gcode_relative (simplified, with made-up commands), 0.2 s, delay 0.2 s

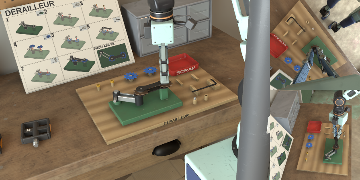R 439 37 993, 0 0 -100, -90 43 0, 14. Base. Camera -425 452 1555, 79 -29 -53, -40 -91 -9

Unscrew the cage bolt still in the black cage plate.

G91 G1 X0.0 Y0.0 Z0.0 A0.1 B0.0 C-8.2 S0.0
